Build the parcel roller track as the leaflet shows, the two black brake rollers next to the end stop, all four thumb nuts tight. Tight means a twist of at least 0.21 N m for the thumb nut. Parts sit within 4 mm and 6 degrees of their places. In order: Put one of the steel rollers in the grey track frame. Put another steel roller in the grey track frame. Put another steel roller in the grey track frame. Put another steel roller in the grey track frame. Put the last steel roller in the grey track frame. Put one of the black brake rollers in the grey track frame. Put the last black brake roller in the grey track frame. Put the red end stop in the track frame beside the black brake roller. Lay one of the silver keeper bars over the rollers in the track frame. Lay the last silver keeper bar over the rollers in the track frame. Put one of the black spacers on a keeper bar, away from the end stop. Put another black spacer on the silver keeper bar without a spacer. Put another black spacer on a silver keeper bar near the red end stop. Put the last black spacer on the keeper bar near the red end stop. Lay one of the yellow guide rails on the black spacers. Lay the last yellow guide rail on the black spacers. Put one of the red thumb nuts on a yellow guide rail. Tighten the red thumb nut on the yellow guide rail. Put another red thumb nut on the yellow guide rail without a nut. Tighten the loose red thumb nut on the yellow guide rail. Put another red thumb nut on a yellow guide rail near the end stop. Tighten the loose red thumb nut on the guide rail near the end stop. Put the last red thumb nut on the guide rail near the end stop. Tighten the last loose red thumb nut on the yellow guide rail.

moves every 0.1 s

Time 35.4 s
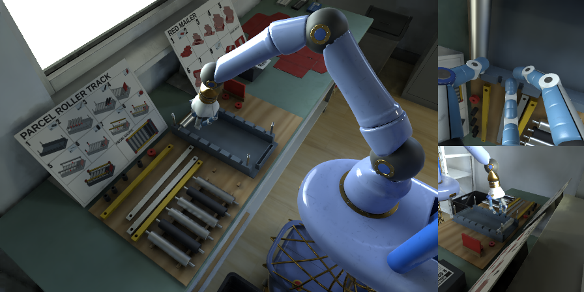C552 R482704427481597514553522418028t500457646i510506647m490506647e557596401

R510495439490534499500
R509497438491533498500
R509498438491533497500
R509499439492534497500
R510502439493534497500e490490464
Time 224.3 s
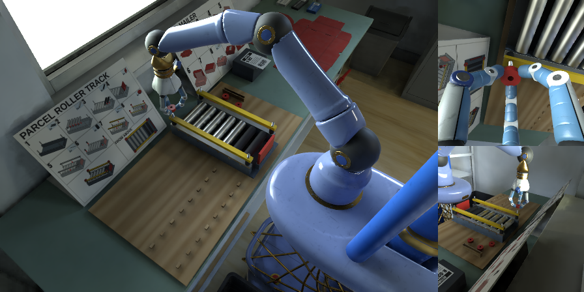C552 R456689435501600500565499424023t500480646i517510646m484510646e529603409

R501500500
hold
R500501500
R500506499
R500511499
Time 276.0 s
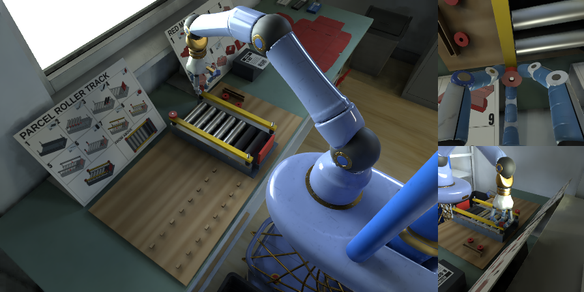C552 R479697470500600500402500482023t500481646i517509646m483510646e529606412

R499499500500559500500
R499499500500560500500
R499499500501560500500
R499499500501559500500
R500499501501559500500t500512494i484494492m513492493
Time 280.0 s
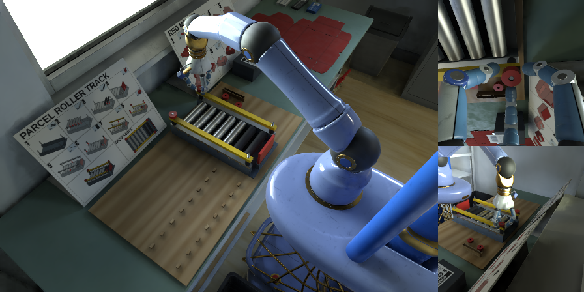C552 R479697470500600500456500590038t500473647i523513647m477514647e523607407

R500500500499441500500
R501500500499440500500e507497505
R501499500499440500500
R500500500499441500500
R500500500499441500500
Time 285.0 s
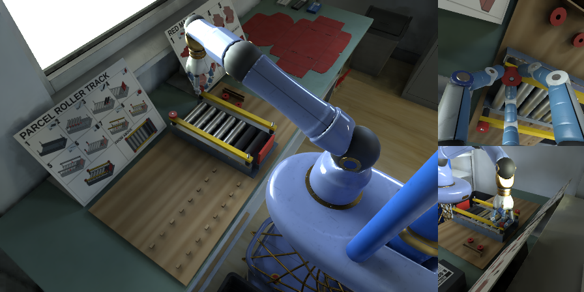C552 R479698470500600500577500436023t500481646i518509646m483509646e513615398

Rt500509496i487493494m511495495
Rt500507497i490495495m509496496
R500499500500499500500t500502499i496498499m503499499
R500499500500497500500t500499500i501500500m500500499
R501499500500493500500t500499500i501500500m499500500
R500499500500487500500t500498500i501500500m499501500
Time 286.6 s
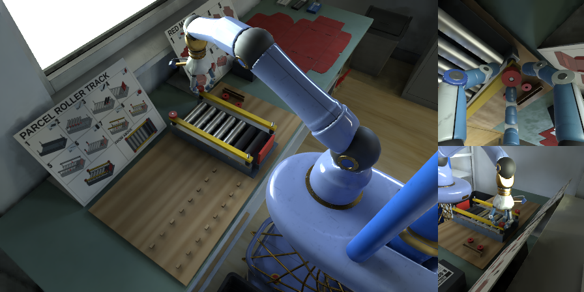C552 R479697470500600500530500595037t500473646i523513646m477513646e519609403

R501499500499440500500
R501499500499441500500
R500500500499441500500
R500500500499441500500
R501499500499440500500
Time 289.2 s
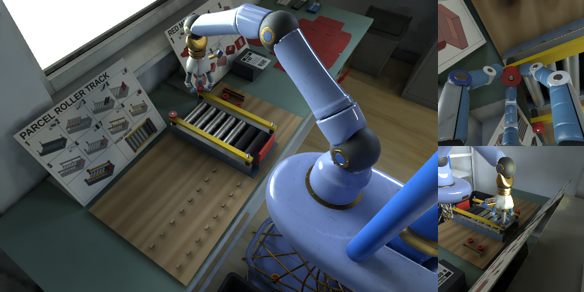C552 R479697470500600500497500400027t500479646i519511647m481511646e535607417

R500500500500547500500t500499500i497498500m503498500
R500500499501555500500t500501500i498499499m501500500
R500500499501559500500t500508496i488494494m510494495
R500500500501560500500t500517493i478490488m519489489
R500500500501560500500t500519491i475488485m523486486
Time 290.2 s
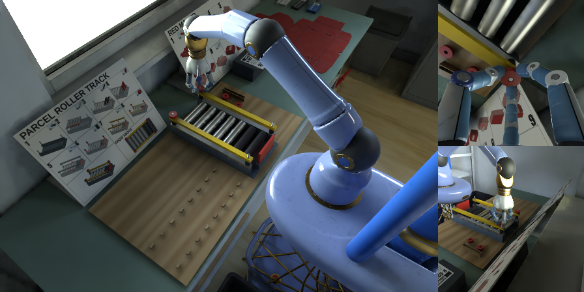C552 R479697469500600500416500554022t500482646i517507646m483511645e525607409

R500499500501560500500t500513493
R500499500501559500500i480493489
R501499500501559500500t500513494m518488490
R501499500501559500500m518487489
R501499500501560500500t500514493i479492488
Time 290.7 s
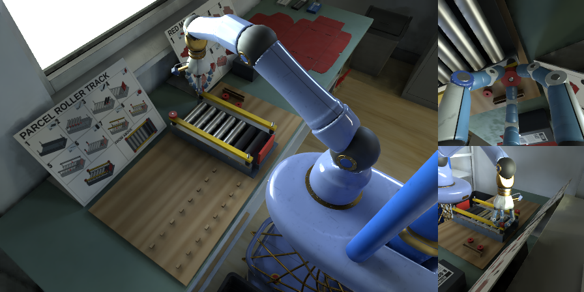C552 R479698470500600500509500600022t500482645i517507646m483511646e521608405

R501499500501560500500
R501499500501559500500
R501499500501559500500
R501499500501560500500
R501499499500560500500
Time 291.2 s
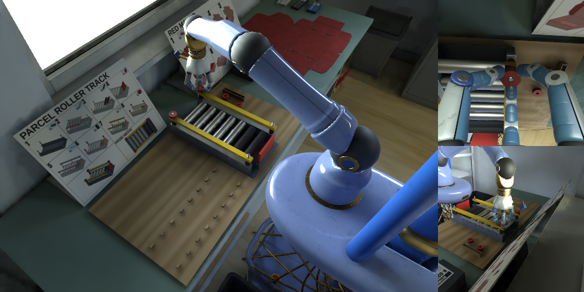C552 R479698470500600500593500538022t500482645i517507646m483511646e517611402

R501499499500560500500e490508492
R501499499501559500500
R500499499501559499500
R500499499500556500500
R500499499500536500500i479493489m519488489
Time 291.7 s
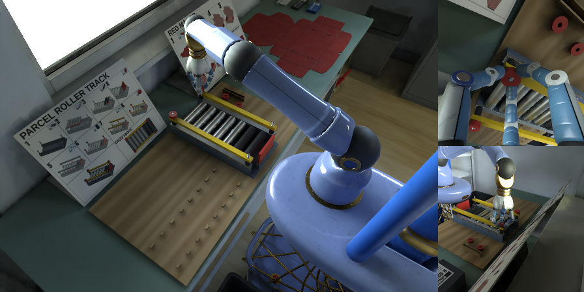C552 R479698470499600500580500440022t500482645i517507646m482511646e513615398

hold
hold
hold
R500499499500498500500t500507497i489496495m510493495
R500499499500497500500t500500499i499500500m501500500
R499499499500492500500t500499500i501500500m499500500
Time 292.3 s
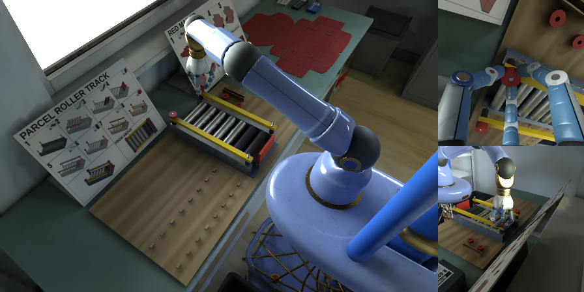C552 R479698470500600500578500438024t500481646i517508646m482511646e512615398

R499500499500486500500t500499500i501501500m499501500
R500500499500475500500t500498500i501501500m498501500
R500500500499464500500t500498500i501501499m498502500
R500500500499454500500t500497500i503501499
R500500500500448500500
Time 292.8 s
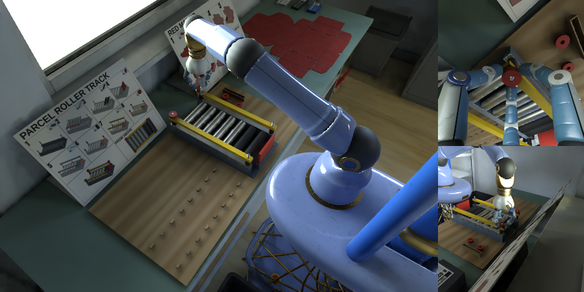C552 R479698470500600500599500485030t500478646i520510646m480513646e514613400

R500499499500444500500i502500500
R501499500499443500500t500499500i502502500m499500500
R501500500499444500500t500498500m498500500e506496505
R500500500499444500500t500498501i501502501
R500499499500443500500t500498501i501502501
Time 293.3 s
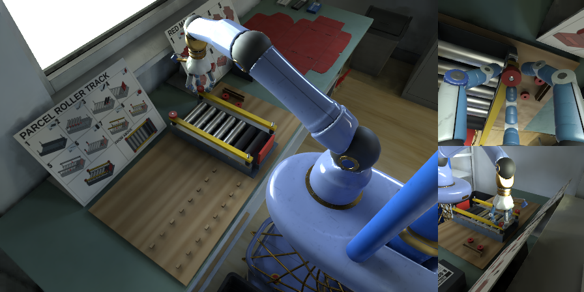C552 R479698470500600500564500577035t500475646i523512646m478513646e518610402

R500499500499444500500
R501500500499444500500i500501500
R500500500499444500500
R500500500499444500500
R501499500499444500500
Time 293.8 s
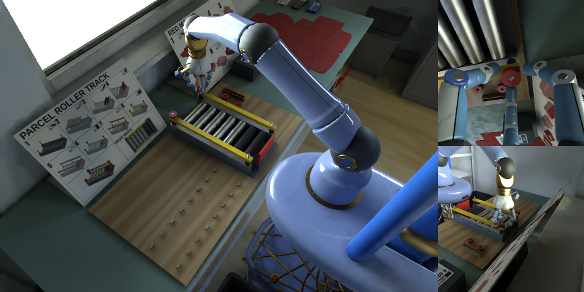C552 R479698469500600500467500594037t500474647i523513646m477513646e522608406

R501499500499443500500
R500499500500443500500
R500500500500444500500
R500500500499444500500
R501500500499444500500e506499506
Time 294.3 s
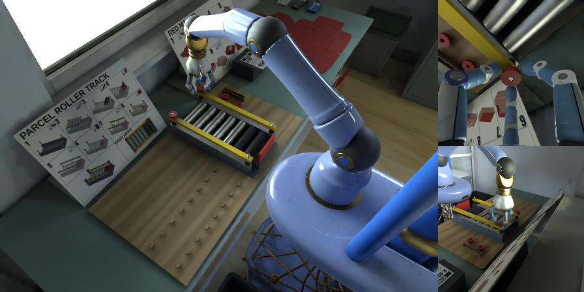C552 R479697469500600500402500519037t500474647i523514646m477513646e527606410

R501500500499444500500
R500500500499444500500
R500500501499444500500
R500500500500443500500
R500499500500443500500
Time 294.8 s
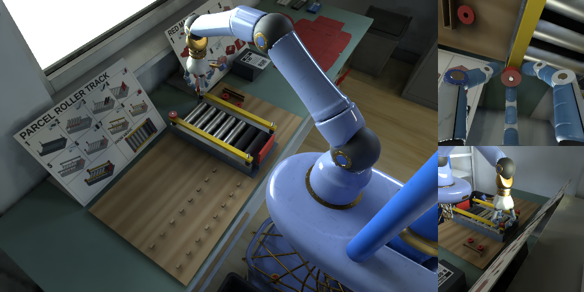C552 R479698470500600500434500425037t500474647i523514646m477513646e531606414

R500499500499444500500
R500500500499444500500
R499500500500444500500
R500500500500444500500
R500500500499447500500
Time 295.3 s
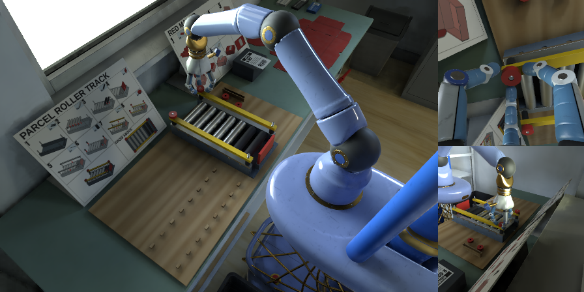C552 R479697470500600500530500405037t500474647i523514646m477513646e536607418

R500500500499451500500
R500499500500465500500e509503508
R500500500500484500500
R500500500
hold
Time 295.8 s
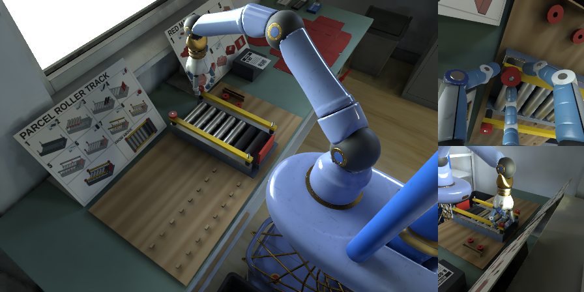C552 R479697470500600500573500431037t500474647i523514646m477513646e539608421

Rt500501500
R500500500500501500500t500505500i496498500m503498500
R500500500500502500500
R500500500500505500500t500505500i496498500m503498500
R500500500500510500500t500504500i496497500m503498500
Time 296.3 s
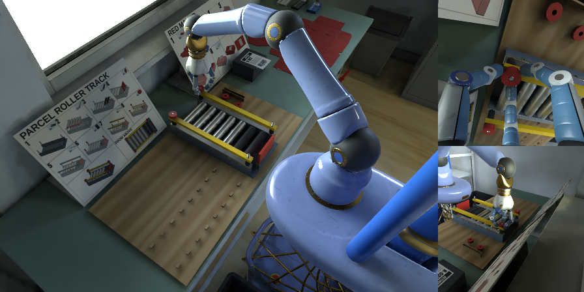C552 R479697470500600500569500427028t500479647i520512647m480512646e539608421

R500500500501520500500t500503500i496497500m503498500
R500500500501531500500t500501500i499499500m503498500
R500500500500543500500t500505498i493497497m506496498
R500500500500553500500t500512494i485493492m513491493
R501500500501558500500t500516492i480490489m517489490
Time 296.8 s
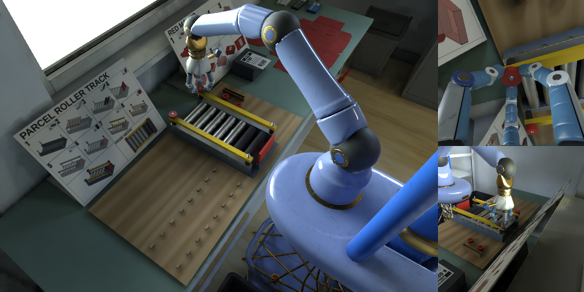C552 R479698470500600500503500400024t500481646i518510646m483511646e536607419

R501499499501559500500t500514494i483492491m515490491
R501499499501559500500t500513494i484492492m514490492
R500499500501560500500
R500499499501560500500i485492492
R500499499501560500500t500512494m514491492
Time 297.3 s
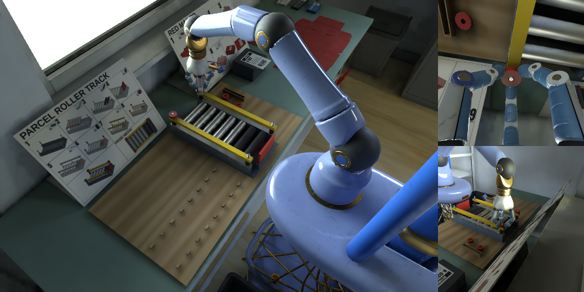C552 R479698470500600500413500451023t500481646i517510646m483510646e532606414

R500499499500559500500
R500499499500559500500
R500499499501559500500
R500499499501560500500
R500499500501560500500t500513494m515490492
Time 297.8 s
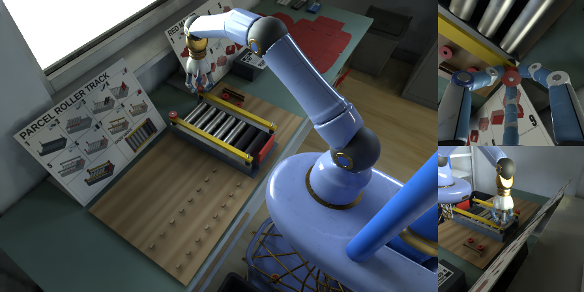C552 R479698470500600500416500555023t500481646i517510646m482511646e527606410

R500499500501559500500
R500499499501559500500
R500499500501560500500
R499499500501560500500
R499499500501559500500
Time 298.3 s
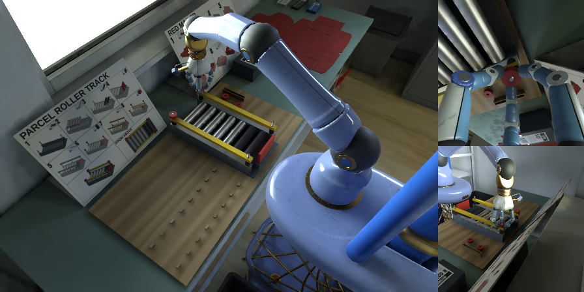C552 R479698469500600500510500600023t500481646i517509646m483511646e522608406

R500499500501559500500i484492492m515489491
R500499500501560500500
R499499501501560500500
R499499501501560500500i482494492m512488492
R500499501501560500500
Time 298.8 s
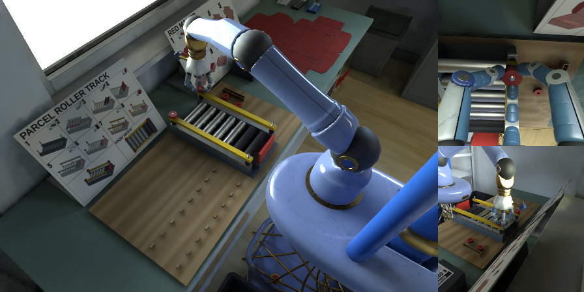C552 R479698469500600500593500538023t500482646i519506646m485513645e518610403

R500499501501560500500i481497491m510486492
R501499500501545500500i481502492m509483492
R501499500501522500500t500511495i481506494m506479493
Ri482508494m505478493
hold
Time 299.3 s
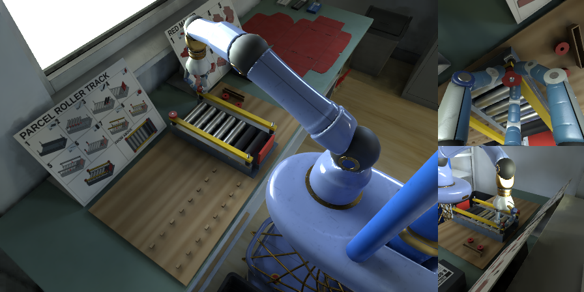C552 R479698470500600500599500488022t500482646i518502645m486516645e516612401

Rt501510495i483509494m505479493
R501499500500508500500
R501499500500519500500t501510496
R501499499500520500500t501510495i482508494
Rt501511495i481508494m505478492
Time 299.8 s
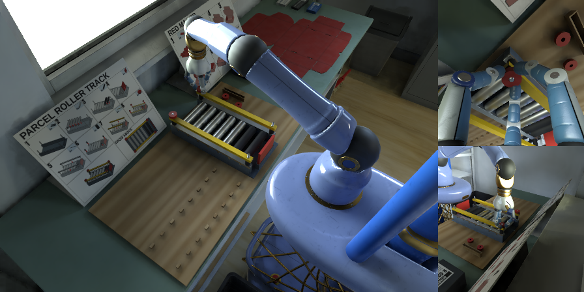C552 R479698470500600500595500468022t500482646i519502645m487516645e515612401

R501499499500504500500
hold
Rt501511495i482506494m506480493
Rt500505498i492501498m504493497
Rt500499500i500501500m500500501
Ri501501500m499500500
R501499500t500498500i501502500m497500500
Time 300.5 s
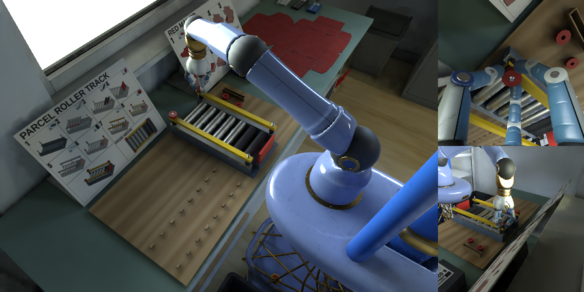C552 R479698470499600500594500467025t500480646i521501645m487517646e515612400

Rt500498500i501503500m497500500
Rt500497500i501503500m496501500
Rt500493500i504507501m493500501
Rt500494500i503509501m493498501
Ri502508501
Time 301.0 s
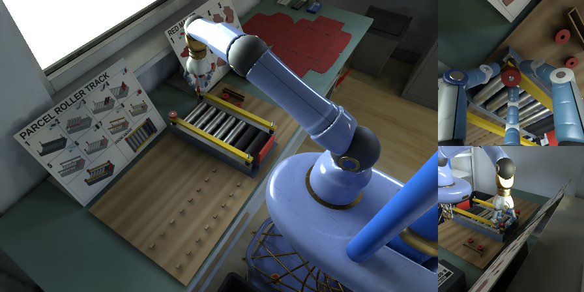C552 R479698470500600500594500467037t500473646i524510646m479516646e515612400

Rm497498500
Ri500503500m498499500
hold
hold
R500488500e499498497
R501477500500498500500
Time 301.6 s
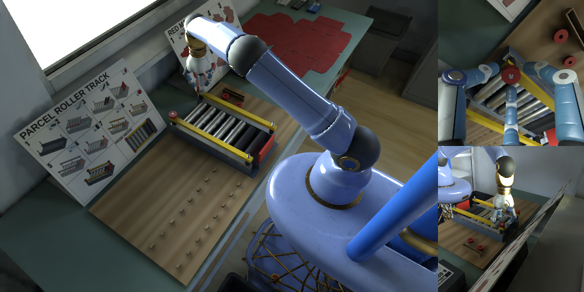C552 R479695470500600500594500467040t500472646i524514646m476514646e515612400

R508479500500488500500
R516487500500476500500
R524494501499466499500
R529498501499461499500
R533503501499459500500
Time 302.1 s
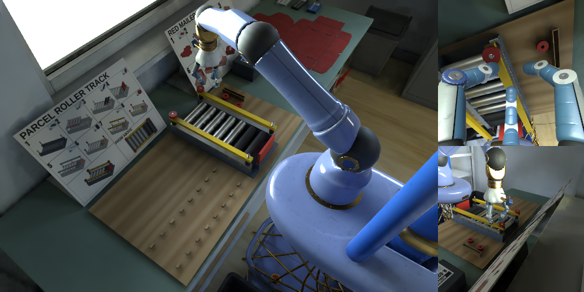C552 R490690470500600500598500519040t500472646i524514646m476514646e520603399

R533506500499458500500
R533509500499458500500
R533512501500458500500
R534515501500458500500
R533519500499459500500
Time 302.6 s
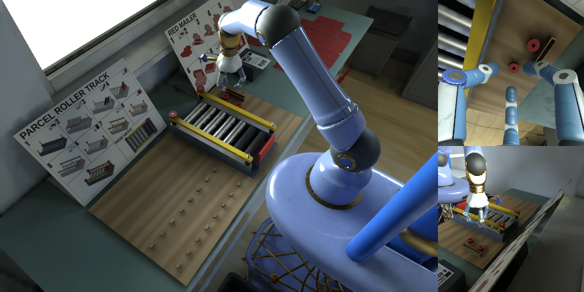C552 R508697471500600500557500582040t500472646i524514646m476514646e530595402

R529524501499462500500
R524528501500468500500
R515528500500478500500
R508525500500488500500
R504515500
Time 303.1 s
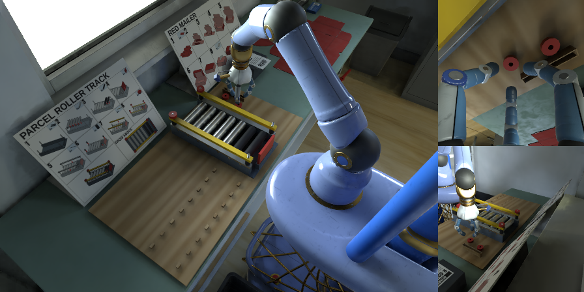C552 R517710471500600500518500598040t500472646i524514646m476514646e536597409

R501505500500499500500
hold
hold
R500507500
R500515500
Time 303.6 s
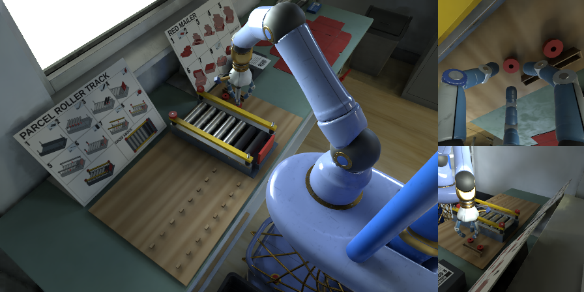C552 R517713471500600500518500598040t500472646i524514646m476514646e535598410

R500520500
R500519500
R500515499
R500510499
R500505500
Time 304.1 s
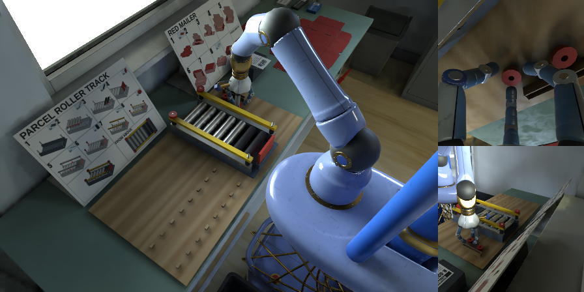C552 R517721471500600500518500598040t500472646i524514646m476514646e534602413

hold
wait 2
Rt500505500i496498500m504497500
Rt500509500i492495500m508495500
Rt500506498i492495497m508495497
Rt500501500i499500500m500499500
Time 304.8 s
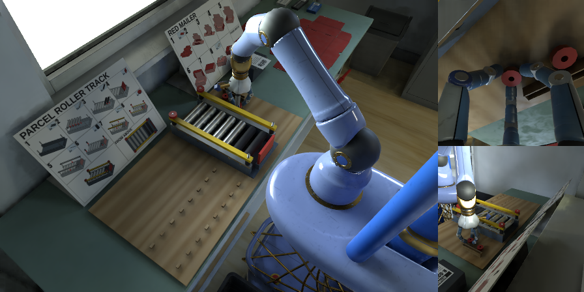C552 R517721471500600500518500598027t500479646i519511646m482511646e534603414

Rt500501500i498499500m501499500
Rt500511496i487493494m513493494
Rt500521490i475485485m526486485
Rt500525486i470483478m530483478
R500494499t500522488i472485481m528483480
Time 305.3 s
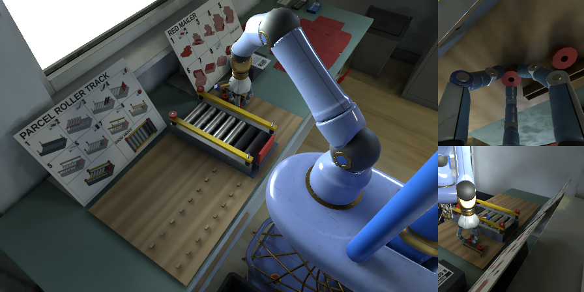C552 R517721471500600500518500598022t500482645i517508645m483510645e534603414

R500485499500499500500t500520489i474487483m526484482
R501478498500496500500t500519490i475488484m525484483
R502477497500492500500i475488485m525485484
R503482496500492500500t500518490i476489485m524485484
R502491498t500518491
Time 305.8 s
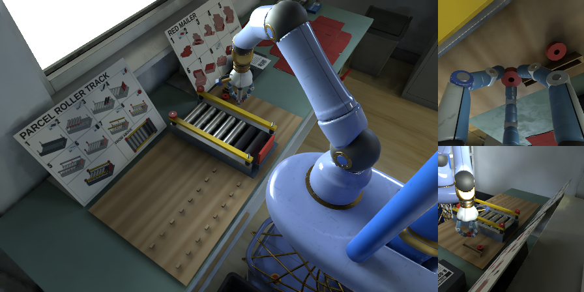C552 R518712470500600501509500600022t500482645i517509645m483510645e537596410

Ri476489486
R499500500499500499500m524485485
R500500500
hold
hold
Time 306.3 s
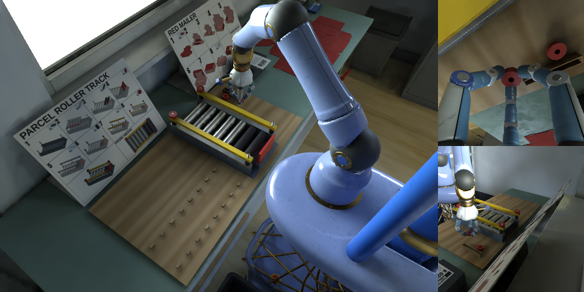C552 R518711470500600500508500600022t500482645i516509645m483510645e537596410

R502489496500496500500t500517492i477489487
R504478493500490500500
R507472487500479500500
R511473482500468500500i478490487m523487485
R514474478499459500500t500516492i479491488m522487487
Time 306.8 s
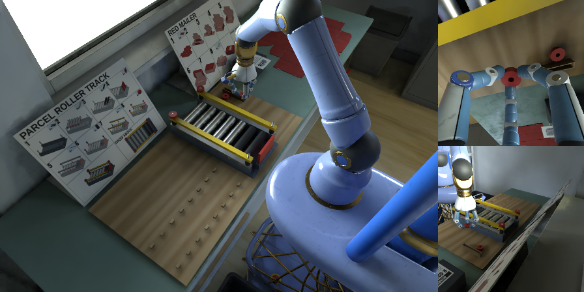C552 R520701465500600501479499598022t500481645i516509645m482510645e543587404

R516477475499455500500
R516481473499453500500
R516483473499452500500t500515492i480491489
R517485473499452499500
R517488473498452499500
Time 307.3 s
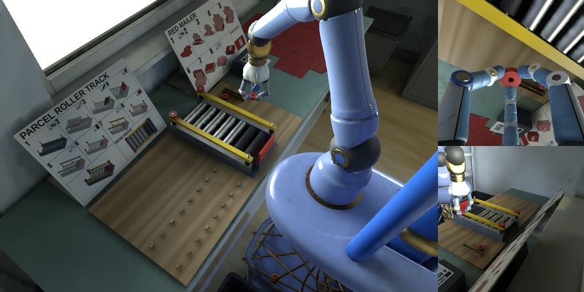C552 R529691451500600501413499549022t500482645i516509645m482510646e557575395

R516490473498452500500
R516491474499453500500
R516493474499453500500
R515495474499452499500
R515497475499452499500
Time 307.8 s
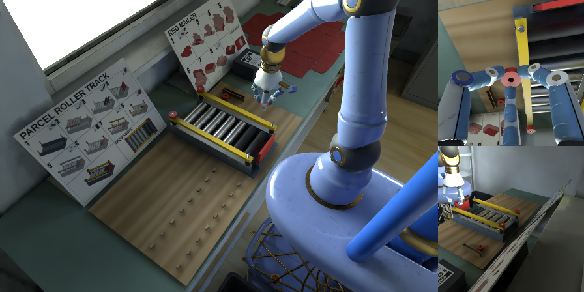C552 R538686437500600501407500464022t500482645i516509645m482510646e567568385

R515498475499453500500m523487486
R513501478499458500500
R511504482499464500500
R508508488499474500500
R505509492499483500500
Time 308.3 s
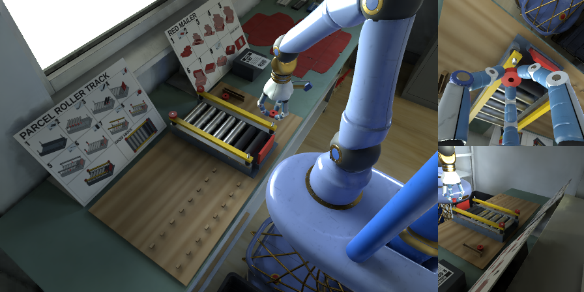C552 R544688427500600500452500412022t500482645i516509645m482510646e572566378

R502506496499492499500
hold
R500500500500500500500
hold
hold
